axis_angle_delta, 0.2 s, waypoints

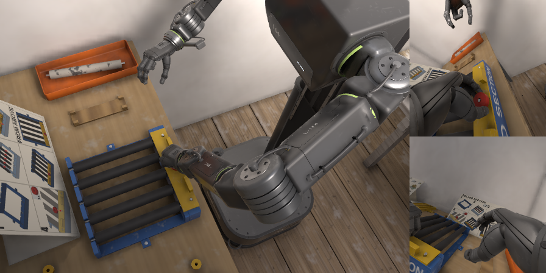R 398 -201 982, 43 50 -75, 86 2 51, 50, tips 12 8 105, 20 70 106, 5 71 105, -9 33 56, -18 33 50. L 420 28 878, 1 0 -100, -33 95 0, 26, tips 14 -20 104, 20 -58 105, 4 -58 104, -9 -36 47, -18 -35 43. Base. Camera 601 460 1905, -25 -41 -88, -91 41 7

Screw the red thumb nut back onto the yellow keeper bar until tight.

right position: 0.0 0.0 0.0; gripper: 5.0; thumb: 0.0 0.0 0.0; index: 0.0 0.0 0.0; ring: 0.0 0.0 0.0; little: 0.0 0.1 0.0
left position: 0.0 0.0 0.0; rotation: -0.01 0.01 -1.00 35.0; gripper: 1.1; thumb: 0.1 -2.5 -0.9; index: -0.2 1.1 -0.3; middle: 0.1 0.9 -0.3; ring: 0.0 0.0 0.0; little: 0.1 0.1 0.0
base: 0.0 0.0 0.0
